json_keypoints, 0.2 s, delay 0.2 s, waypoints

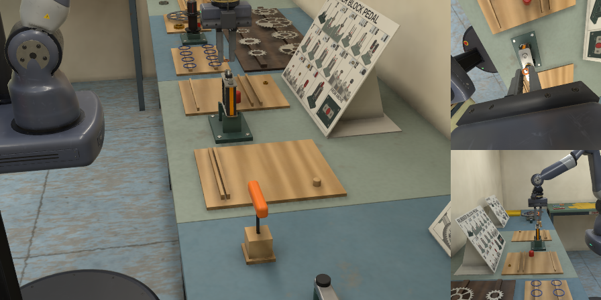R 478 26 1037, 0 0 -100, 100 1 0, 14. Base. Camera 295 -1205 1456, 13 87 -47, 99 -15 -2
{"arm": {"points": [478.6, 26.4, 1157.1, 461.2, 26.3, 1037.1, 495.6, 26.5, 1037.0]}, "base": [0.0, 0.0, 0.000]}

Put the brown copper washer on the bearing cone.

{"arm": {"points": [480.6, 15.3, 1151.6, 464.8, 15.2, 1031.6, 497.3, 15.3, 1031.7]}, "base": [0.1, 0.0, 0.000]}
